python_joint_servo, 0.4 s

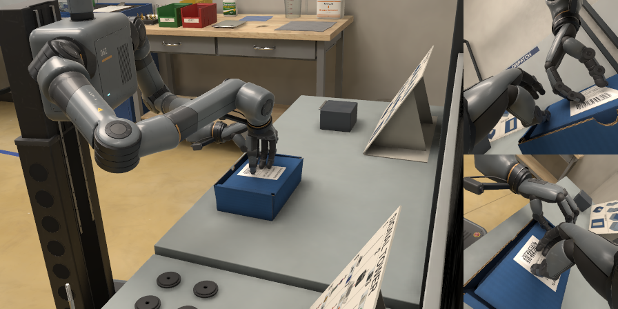R joints 48 46 -51 107 81 -72 -24, 513 -51 891, -7 -14 -99, 9 99 -15, 28, tips 17 23 124, 25 68 124, 6 67 124, -15 70 121. L joints 0 32 -40 126 124 44 -98, 527 41 905, 80 -18 -57, -58 -2 -82, 36, tips 16 -22 123, 26 -74 125, 6 -74 124, -15 -74 121. Torso joints 653. Base. Camera 745 -1263 1477, -22 89 -41, 98 21 -5
right.servo_j([0.834, 0.808, -0.891, 1.863, 1.411, -1.258, -0.424])
right.gripper.move(0.028)
right.move_thumb(0.017, 0.023, 0.124)
right.move_index(0.025, 0.068, 0.124)
right.move_middle(0.006, 0.067, 0.124)
right.move_ring(-0.015, 0.070, 0.121)
left.servo_j([-0.006, 0.562, -0.705, 2.195, 2.165, 0.763, -1.718])
left.gripper.move(0.036)
left.move_thumb(0.016, -0.022, 0.123)
left.move_index(0.026, -0.074, 0.125)
left.move_middle(0.006, -0.074, 0.124)
left.move_ring(-0.015, -0.074, 0.121)
torso.move(0.653)
base.move(0.000, 0.000, 0.000)

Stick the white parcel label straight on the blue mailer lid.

right.servo_j([0.926, 0.695, -0.900, 1.625, 1.450, -1.283, -0.531])
right.gripper.move(0.033)
right.move_index(0.025, 0.071, 0.125)
right.move_middle(0.006, 0.075, 0.126)
left.servo_j([-0.002, 0.555, -0.708, 2.177, 2.156, 0.758, -1.709])
left.gripper.move(0.049)
left.move_thumb(0.016, -0.009, 0.124)
left.move_index(0.026, -0.074, 0.124)
base.move(0.000, 0.000, 0.001)
